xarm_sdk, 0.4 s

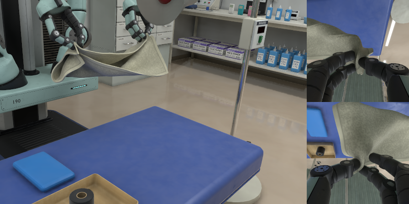R 497 -111 351, 59 15 -80, -7 99 13, 5, tips 0 -6 174, 15 32 178, -15 12 179. L 498 235 351, 59 -15 -80, 8 99 -12, 3, tips 0 12 175, 15 -13 176, -15 -13 177. Camera 1395 -732 569, -60 71 -36, 74 66 7
right.set_servo_cartesian([497.2, -111.1, 351.1, 170.7, 36.2, 178.6])
right.set_gripper_position(31)
right.move_thumb(0.0, -5.9, 173.5)
right.move_index(15.2, 32.4, 178.2)
right.move_middle(-15.2, 11.8, 179.2)
left.set_servo_cartesian([498.0, 234.6, 351.4, -171.1, 36.3, -179.4])
left.set_gripper_position(15)
left.move_thumb(0.0, 12.1, 174.6)
left.move_index(15.2, -12.7, 176.4)
left.move_middle(-15.2, -13.3, 177.4)

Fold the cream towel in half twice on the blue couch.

right.set_servo_cartesian([497.2, -111.2, 351.2, 170.7, 36.2, 178.6])
right.set_gripper_position(0)
right.move_thumb(0.0, 13.1, 162.3)
right.move_index(15.2, 32.2, 178.2)
right.move_middle(-15.2, -12.8, 167.1)
left.set_servo_cartesian([498.2, 234.7, 351.4, -171.2, 36.3, -179.4])
left.set_gripper_position(0)
left.move_thumb(0.0, -10.8, 162.4)
left.move_index(15.2, 4.3, 168.5)
left.move_middle(-15.2, 6.9, 168.0)
